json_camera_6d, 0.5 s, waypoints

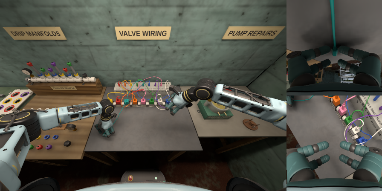R 146 58 557, -43 38 82, 51 -65 57, 21, tips 19 -19 109, 19 19 109, -19 20 109, -19 -19 109. L -257 254 632, -24 87 43, 84 41 -36, 16, tips 19 16 109, 19 -16 109, -19 -16 109, -19 16 109. Base. Head 0 49. Camera 650, 0 -66 -75
{"right": {"position": [0.146, 0.058, 0.557], "rotation": [-0.747, -0.659, -0.085, 0.507, -0.648, 0.568], "gripper": 0.021, "thumb": [0.019, -0.019, 0.109], "index": [0.019, 0.019, 0.109], "middle": [-0.019, 0.020, 0.109], "ring": [-0.019, -0.019, 0.109]}, "left": {"position": [-0.257, 0.254, 0.632], "rotation": [0.493, -0.278, 0.825, 0.837, 0.409, -0.362], "gripper": 0.016, "thumb": [0.019, 0.016, 0.109], "index": [0.019, -0.016, 0.109], "middle": [-0.019, -0.016, 0.109], "ring": [-0.019, 0.016, 0.109]}, "base": [0.000, 0.000, 0.000], "head": [-0.001, 0.850]}

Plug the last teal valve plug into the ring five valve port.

{"right": {"position": [0.146, 0.059, 0.557], "rotation": [-0.747, -0.659, -0.086, 0.507, -0.649, 0.568], "gripper": 0.021, "thumb": [0.019, -0.019, 0.109], "index": [0.019, 0.019, 0.109], "middle": [-0.019, 0.020, 0.110], "ring": [-0.019, -0.018, 0.109]}, "left": {"position": [-0.256, 0.257, 0.636], "rotation": [0.494, -0.283, 0.822, 0.837, 0.411, -0.361], "gripper": 0.011, "thumb": [0.019, 0.012, 0.110], "index": [0.019, -0.012, 0.110], "middle": [-0.019, -0.011, 0.109], "ring": [-0.019, 0.011, 0.109]}, "base": [0.000, 0.000, 0.000], "head": [-0.002, 0.850]}
